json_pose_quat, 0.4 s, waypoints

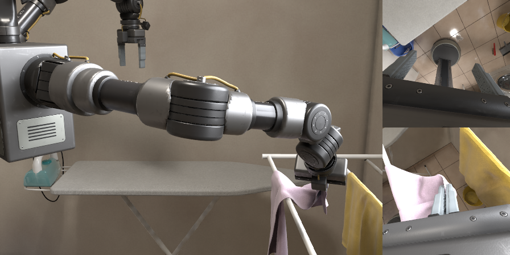R 535 -654 1132, 64 30 -71, 42 -91 0, 2. L 516 111 1390, 0 0 -100, 0 -100 0, 110. Camera -356 -1155 1522, 66 72 -24, 74 -68 -1
{"right": {"position": [0.535, -0.654, 1.132], "rotation": [0.083, -0.901, -0.201, -0.375], "gripper": 0.002}, "left": {"position": [0.516, 0.111, 1.390], "rotation": [0.000, 1.000, 0.000, 0.000], "gripper": 0.110}}

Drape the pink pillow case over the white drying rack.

{"right": {"position": [0.536, -0.654, 1.132], "gripper": 0.044}, "left": {"position": [0.516, 0.111, 1.391]}}
